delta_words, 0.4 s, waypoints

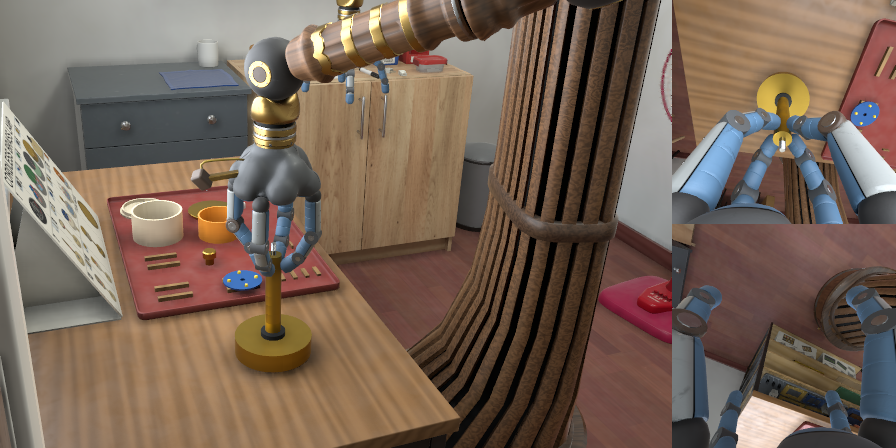R 48 521 2017, 0 100 0, 9 0 -100, 195, tips 0 -110 179, 109 0 179, 0 109 179, -109 0 179. L -72 516 986, 0 100 0, -97 0 24, 20, tips 0 19 179, 21 1 179, 1 -21 179, -18 0 178. Base. Camera 681, 2 42 91, 100 -4 0

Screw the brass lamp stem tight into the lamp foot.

R right 0 tipaway 0t500500500i500500500m500500500r500500500 L right 0 ccw 25 open 9t500506499i506500499m500494499r495500499 B500500500
